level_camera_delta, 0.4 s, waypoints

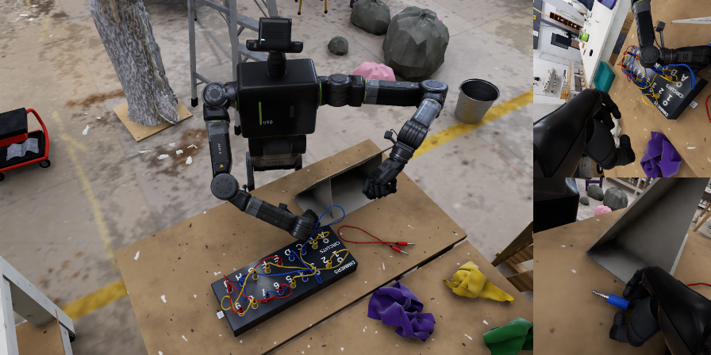R 103 1367 883, -25 94 24, 70 0 72, 16, tips 17 25 106, 17 68 108, 7 44 74, -10 40 66, -21 39 59. L 339 1030 758, 14 91 -40, 94 0 33, 17, tips 17 -24 106, 17 -69 108, 6 -43 74, -10 -40 67, -22 -39 59. Base. Camera 1365, -2 77 64, 100 3 0

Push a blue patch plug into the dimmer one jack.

R500500500500500500491t501506500i501491500m500500500l500500500 L500500500500500500501t500500500i500500500m500500500r500500500l500500500
